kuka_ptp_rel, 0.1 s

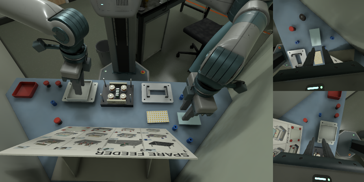R joints 106 19 -108 95 -80 88 -17, 609 -99 131, 1 -22 -98, -100 -1 -1, 32. L joints 91 43 -92 82 -89 89 -50, 692 316 96, -1 0 -100, 100 1 -1, 32. Torso joints 639. Base. Camera 921 121 578, -56 1 -83, -1 100 2

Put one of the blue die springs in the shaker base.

R: PTP_REL {A1 0.29, A2 4.01, A3 0.52, A4 1.51, A5 0.17, A6 -0.64, A7 -2.36}
L: PTP_REL {A1 -0.29, A2 -0.52, A3 -0.56, A4 -0.85, A5 0.01, A6 -0.77, A7 -0.33}
SET_torso({t1 -0.8})
